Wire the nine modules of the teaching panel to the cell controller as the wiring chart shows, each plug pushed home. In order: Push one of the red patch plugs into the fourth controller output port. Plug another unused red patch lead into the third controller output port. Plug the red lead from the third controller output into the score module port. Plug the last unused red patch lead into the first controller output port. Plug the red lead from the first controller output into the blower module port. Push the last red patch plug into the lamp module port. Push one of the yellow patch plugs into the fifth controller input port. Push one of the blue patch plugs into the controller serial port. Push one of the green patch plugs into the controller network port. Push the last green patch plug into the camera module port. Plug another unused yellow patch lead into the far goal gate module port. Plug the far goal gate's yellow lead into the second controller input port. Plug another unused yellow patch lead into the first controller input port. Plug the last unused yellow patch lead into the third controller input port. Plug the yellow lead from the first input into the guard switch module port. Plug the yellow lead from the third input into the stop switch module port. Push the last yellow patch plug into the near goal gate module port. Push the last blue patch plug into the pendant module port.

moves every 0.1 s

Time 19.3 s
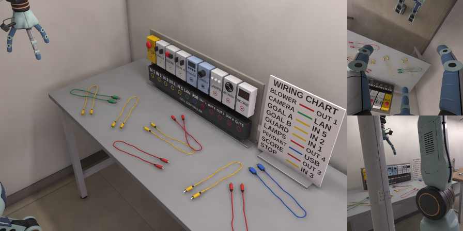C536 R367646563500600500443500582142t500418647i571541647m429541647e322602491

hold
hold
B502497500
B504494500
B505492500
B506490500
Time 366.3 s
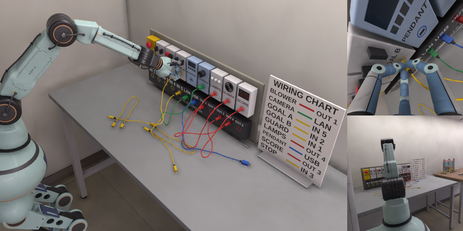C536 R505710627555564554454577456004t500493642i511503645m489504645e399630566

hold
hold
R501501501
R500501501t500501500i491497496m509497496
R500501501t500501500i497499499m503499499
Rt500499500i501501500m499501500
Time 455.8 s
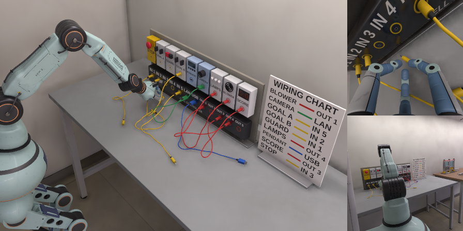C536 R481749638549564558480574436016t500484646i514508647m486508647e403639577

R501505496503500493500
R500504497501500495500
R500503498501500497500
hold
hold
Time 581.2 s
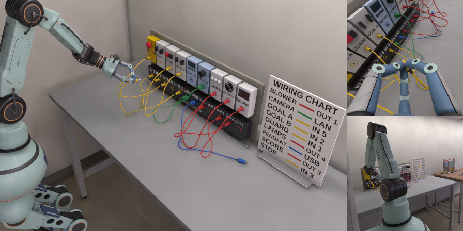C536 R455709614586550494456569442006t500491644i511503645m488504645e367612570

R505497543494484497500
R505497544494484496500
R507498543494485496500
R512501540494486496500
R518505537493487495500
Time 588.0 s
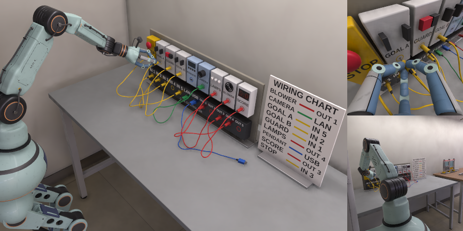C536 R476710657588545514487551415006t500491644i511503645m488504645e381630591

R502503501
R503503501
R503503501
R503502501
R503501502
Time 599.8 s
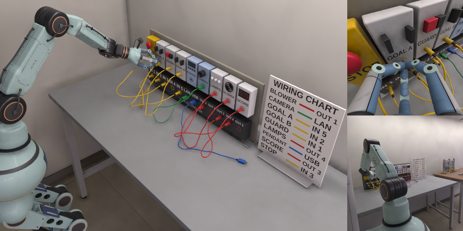C536 R478710658589539521495555417002t500491643i508503644m491504644e382631591

R500501498506490493500t500492503i504504501m496504501
R499502497506489493500t500490503i509506503m492506503
R498502497506490493500t500491502i510506503m491507503
R498503495505492494500t500492501i509505502m491506502
R497505493505493495500m495503501
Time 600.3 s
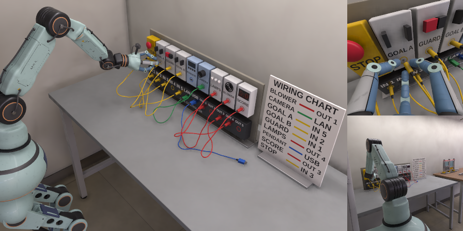C536 R477712657588526540516563424026t500479647i518510647m482511647e385630588

R497506492504494495500i503502500
R498507492504494495500
R498507493504494495500
R498507493504494495500
R498504496503496497500
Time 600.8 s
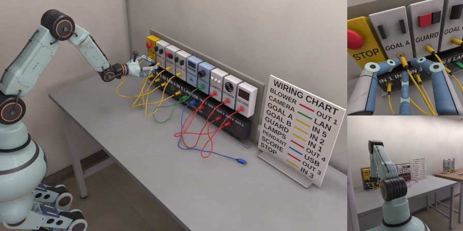C536 R476715653585515551530566431030t500477647i520512647m480511647e389633587

hold
hold
hold
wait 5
R502502499503495496500t500502499i498499499m502499499
R503503498505491493500t500507498i492496497m508496497
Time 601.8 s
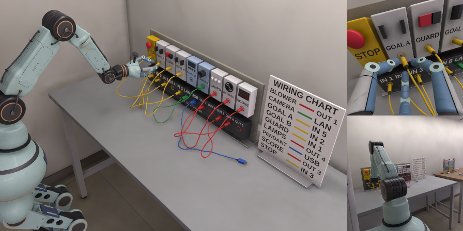C536 R476715653583511554534567434029t500477647i520511647m480511647e391634586

R502503498504493496500t500505500i496498500m505497500
Ri497498501
R499500500t500503501i499499501m502499501
Rt500501500m501500500
Rt500506497i493496496m508496496
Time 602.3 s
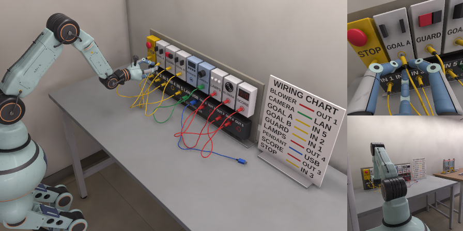C536 R476715653580506559540568439017t500484647i515509646m486508646e393636586

Rt500502500i498499500m501499500
Rt500505498i494496497m506496497
Rt500509496i489494494m511493494
hold
Rt500506497i493496496m508496496
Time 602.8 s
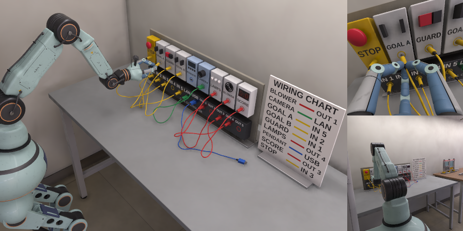C536 R476715653580506559540568439005t500489644i509505644m491505644e393636586

Rt500507497i491495496m509495495
Ri491495495m510495494
R501499501500501500500t500508497i490495495m510494494
R501498502499502501500t500508496i490494494m511494494
R500497502498502502500t500508496
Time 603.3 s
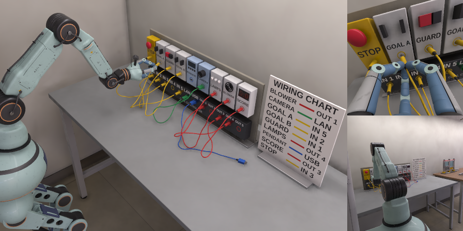C536 R476715653581507558539568438004t500490645i509505644m491505644e393636586

R500496503498503502500t500510495i488493492m513492492
R500497503498504502500t500511494i486492491m515491490
R500496503498503503500t500512494i485492490m516491490
R501496503498503503500
R502497503498503502500
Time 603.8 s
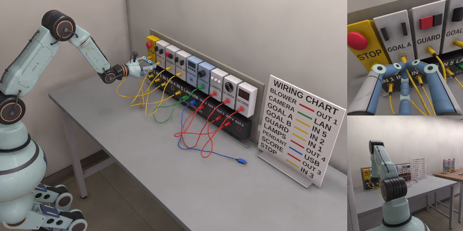C536 R475713654584512554533567433001t500493643i509504644m492504644e390633586

R503498503499502501500i484492490
hold
R503500501500501501500
R503499501
R503499502
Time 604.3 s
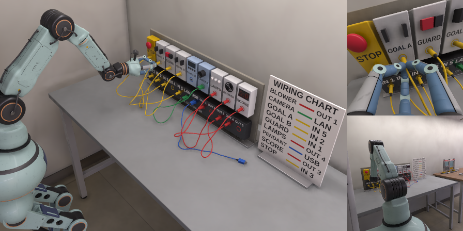C536 R476713654584514552531567432001t500494643i509504644m492504644e389632586

hold
hold
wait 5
R502501500
R502502499t500497502i499501500m501500500
Rt500506497i488494493m513494493
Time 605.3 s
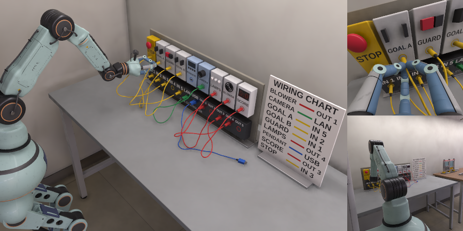C536 R476713654584514552531567432001t500493643i509504644m492504644e389633586

Rt500515491i477488484m523488483
Rt500518488i473486479m527485478
Rt500518488
R503501501
R505501502
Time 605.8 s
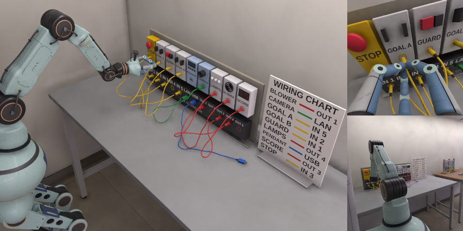C536 R476713655584514552531567432000t500494643i509504644m492502644e389633586

R507501504
R508501505
R509501506
R510501507
R511501507
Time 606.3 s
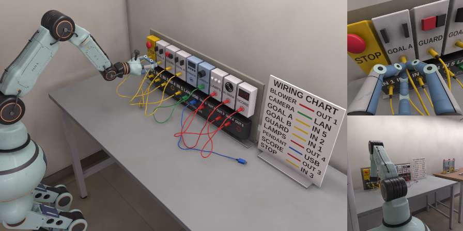C536 R477713656584514552531567432000t500494642i509504644m492502644e390634587

R510501506
hold
hold
hold
R504501501
R500501497
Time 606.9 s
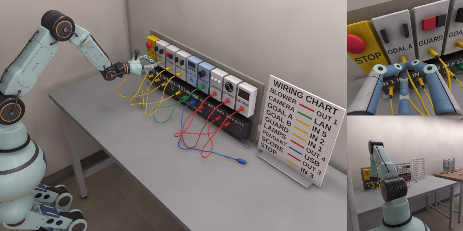C536 R477713656584514552531567432000t500494643i508504644m492501644e389633587

R499501496
R499501497
hold
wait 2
R500500499t500513491i479490484m522491483
Rt500500499i493498495m507500495
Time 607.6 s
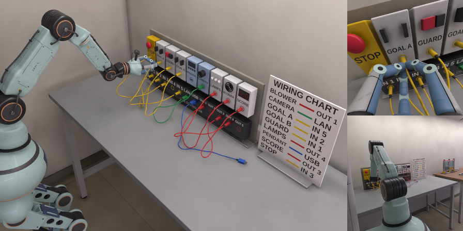C536 R477713655584514552531567432000t500494643i508503644m491500644e389633587

Rt500486503i508507501m492508501
Rt500483504i512509503m488511503
Rt500481504i513510503m487512503
Rt500490502i508506502m492507502
Rt500498501i503502501m497503501
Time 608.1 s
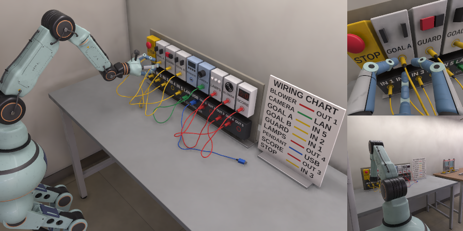C536 R477713655584514552530567432033t500474647i521512646m479512647e389633586

Rt500502500
Ri499499500m501499500
hold
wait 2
R494497498
R487492496
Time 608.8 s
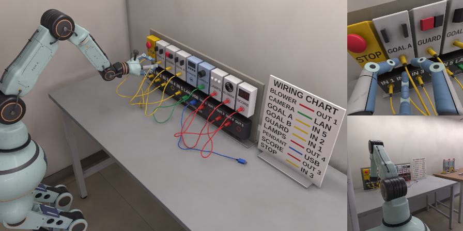C536 R475712654584514552530567432030t500477647i520512647m480511647e389632586

R483485492
R481480489
R480475485500502500500
R482473482501505501500
R489481481502509503500
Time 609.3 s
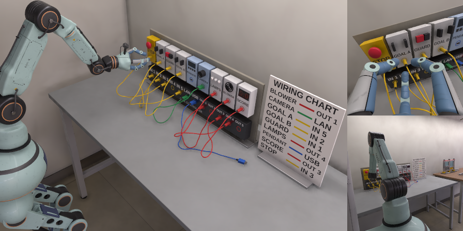C536 R466700647587514548526568432030t500477647i520512647m480511647e379621579

R495490482503513505500
R498495483503515506500
R499496483503515506500t500501500
R499496483504515506500
R499496482504515506500
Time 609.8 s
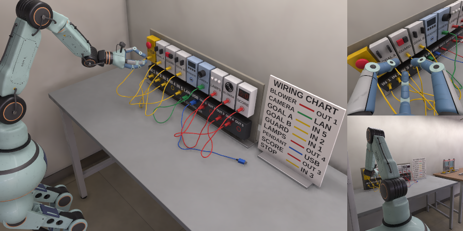C536 R465697636594522524500574433030t500478647i520512647m480511647e373617576

R499496483505514507500
R499496483505514507500
R500496484505514507500
R500495485506514507500
R499495486506514507500
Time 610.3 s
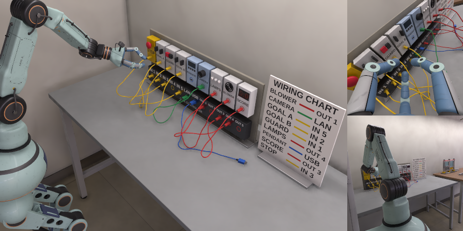C536 R464695626594533503474579444030t500478647i520512647m480511647e370614574

R499496486506513507500i499500500m501500500
R499496486507513508500
R500497485507513508500
R500496485508512508500
R500496486508512507500
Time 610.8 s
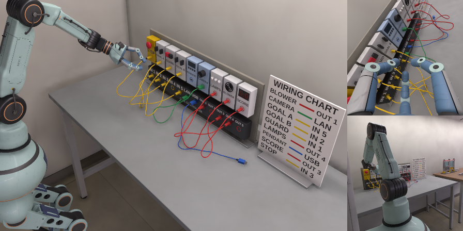C536 R464694618587547487451580465029t500478647i519512647m481511647e368612571

R499496488507510506500
R499498490506508506500
R500498492504506504500
R500499494503505503500
R500499497
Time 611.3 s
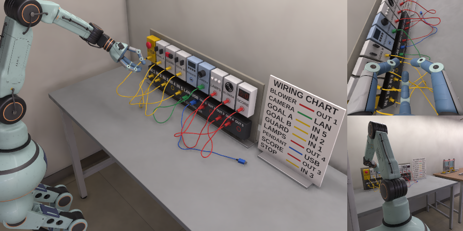C536 R463693613581556481441578479029t500478647i519512647m481511647e367611568

hold
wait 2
B500499500
B500498500
B501495500
B502492500
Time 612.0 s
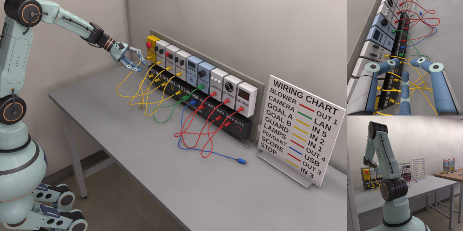C536 R464693613581556481441578479029t500478647i519512647m481511647e367611567

B502490500
B502488500
B503485500
B504482500
B504480499
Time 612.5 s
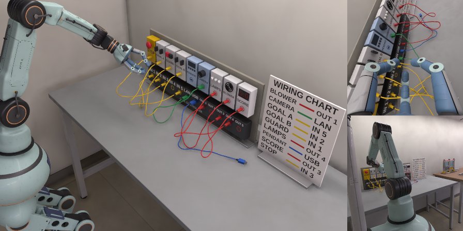C536 R469693607581556481441578479029t500478647i519512647m481511647e373611562

B504478499
B505476500
B505474500
B505472500
B506470500
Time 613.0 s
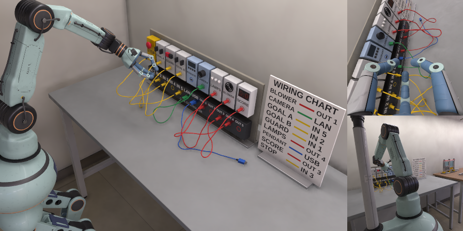C536 R479693597581556481441578479029t500478647i519512647m481511647e383611552

R499500500 B507468499
B507467499
B506465500
B506464500
B507464499
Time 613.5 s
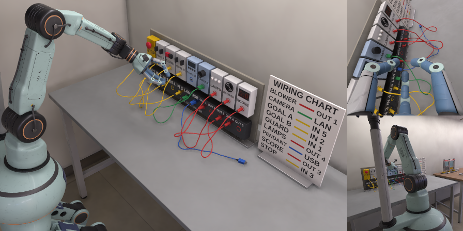C536 R493693584581556481441578479029t500478647i519512647m481511647e396611539

B508463499
B508462500
B508460500
B508460499
B507461499
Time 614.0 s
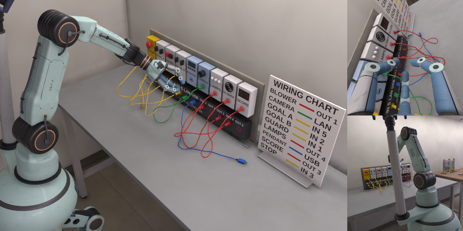C536 R508693568581556480441578479029t500478647i519512647m481511647e412611524

B507460500
B508460500
B508460499
B508461499
B507462500
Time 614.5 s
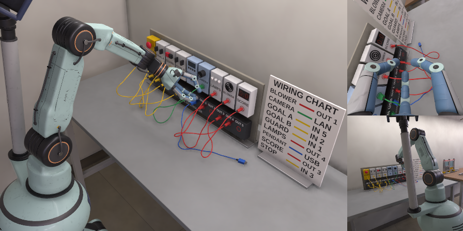C536 R524693552581556480441578479029t500478647i519512647m481511647e428611508

B507463500
B507463499
B507465499
B507466500
B507467500
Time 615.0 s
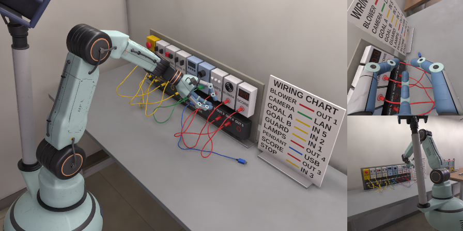C536 R539693538581556480441578479029t500478647i519512647m481511647e442611494

B506468500
B506470499
B505472499
B505474500
B505476500
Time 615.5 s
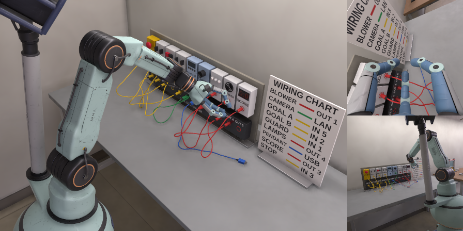C536 R550693526581556480441578479029t500478647i519512647m481511647e453611482

B505478500
B504480500
B503482500
B502485499
B502488499
